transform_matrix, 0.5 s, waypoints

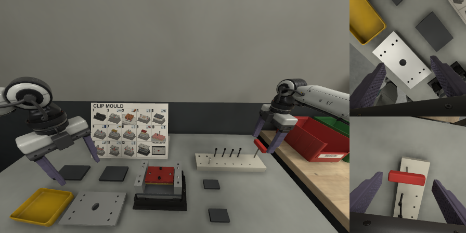R 565 -417 143, 0 0 -100, -100 2 0, 97. L 405 309 182, 0 1 -100, 81 -59 -1, 88. Base. Camera 160 -1 527, 86 -1 -51, -1 -100 0
right matrix: -0.020 -1.000 0.001 0.565 -1.000 0.020 0.005 -0.417 -0.005 -0.001 -1.000 0.143; gripper: 0.097
left matrix: 0.590 0.807 -0.002 0.405 0.807 -0.590 0.007 0.309 0.004 -0.005 -1.000 0.182; gripper: 0.088
base: 0.000 0.000 0.000

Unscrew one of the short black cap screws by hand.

right matrix: -0.020 -1.000 -0.001 0.565 -1.000 0.020 0.005 -0.417 -0.005 0.001 -1.000 0.151
left matrix: 0.991 0.133 0.000 0.421 0.133 -0.991 -0.001 0.193 0.000 0.001 -1.000 0.186; gripper: 0.022
